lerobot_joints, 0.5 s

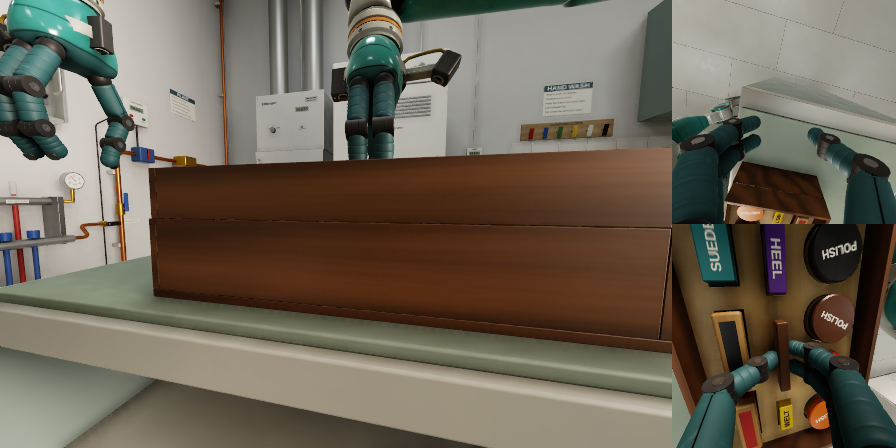R joints 133 61 -83 103 -55 91 93, 431 -86 955, -24 6 -97, -90 36 25, 7, tips 0 -13 145, 12 11 147, -12 11 147. L joints 121 74 -62 99 -74 107 45, 508 226 996, 0 0 -100, 98 -19 0, 51, tips 0 35 146, 12 -33 147, -12 -33 147. Torso joints 353. Base. Camera 182 -13 939, 99 -14 -9, -14 -99 0
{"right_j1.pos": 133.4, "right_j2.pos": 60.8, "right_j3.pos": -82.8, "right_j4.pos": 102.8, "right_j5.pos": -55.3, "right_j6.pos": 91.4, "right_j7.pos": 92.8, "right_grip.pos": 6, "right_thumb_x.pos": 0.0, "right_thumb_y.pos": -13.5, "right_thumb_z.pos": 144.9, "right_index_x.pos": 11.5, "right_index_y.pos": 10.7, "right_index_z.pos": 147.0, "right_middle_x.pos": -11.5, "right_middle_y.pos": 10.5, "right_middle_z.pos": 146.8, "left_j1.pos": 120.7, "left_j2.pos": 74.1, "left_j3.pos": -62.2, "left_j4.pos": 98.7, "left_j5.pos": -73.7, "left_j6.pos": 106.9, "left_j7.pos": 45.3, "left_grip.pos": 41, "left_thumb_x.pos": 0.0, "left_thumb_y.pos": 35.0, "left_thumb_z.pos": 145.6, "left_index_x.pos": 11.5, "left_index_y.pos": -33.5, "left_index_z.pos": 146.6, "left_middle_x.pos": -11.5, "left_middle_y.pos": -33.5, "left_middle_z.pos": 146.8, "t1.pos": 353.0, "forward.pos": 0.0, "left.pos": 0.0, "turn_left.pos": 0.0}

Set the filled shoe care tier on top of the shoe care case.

{"right_j1.pos": 134.9, "right_j2.pos": 60.9, "right_j3.pos": -83.0, "right_j4.pos": 105.6, "right_j5.pos": -58.4, "right_j6.pos": 90.7, "right_j7.pos": 95.2, "right_grip.pos": 12, "right_thumb_x.pos": 0.0, "right_thumb_y.pos": -16.8, "right_thumb_z.pos": 145.3, "right_index_x.pos": 11.5, "right_index_y.pos": 16.5, "right_index_z.pos": 146.5, "right_middle_x.pos": -11.5, "right_middle_y.pos": 16.3, "right_middle_z.pos": 146.3, "left_j1.pos": 120.8, "left_j2.pos": 74.1, "left_j3.pos": -62.2, "left_j4.pos": 98.6, "left_j5.pos": -73.7, "left_j6.pos": 106.9, "left_j7.pos": 45.3, "left_grip.pos": 41, "left_thumb_x.pos": 0.0, "left_thumb_y.pos": 35.3, "left_thumb_z.pos": 145.9, "left_index_x.pos": 11.5, "left_index_y.pos": -33.8, "left_index_z.pos": 146.7, "left_middle_x.pos": -11.5, "left_middle_y.pos": -33.8, "left_middle_z.pos": 146.9, "t1.pos": 353.0, "forward.pos": 0.0, "left.pos": 0.1, "turn_left.pos": 0.0}
